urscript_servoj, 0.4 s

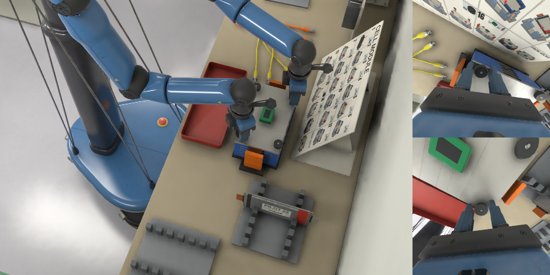R joints -6 13 92 0 -105 144, 511 -173 122, 0 0 -100, 66 -75 0, 37. L joints -21 45 39 0 -84 -144, 636 5 122, 0 0 -100, 25 -97 0, 37. Torso joints 802. Base. Camera 704 -1035 1677, -16 46 -87, 95 31 -2
servoj([-0.0993, 0.2226, 1.6058, 0.0009, -1.8256, 2.5213]) # right
rq_move(155) # right
servoj([-0.3631, 0.7834, 0.6858, -0.0024, -1.4693, -2.5210]) # left
rq_move(156) # left
set_torso([0.802])
set_base([0.000, 0.000, 0.0000])

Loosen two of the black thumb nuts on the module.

servoj([-0.0986, 0.2221, 1.6052, 0.0005, -1.8248, 2.8956]) # right
servoj([-0.3629, 0.7825, 0.6850, -0.0028, -1.4680, -2.8964]) # left
set_base([0.000, 0.000, 0.0002])
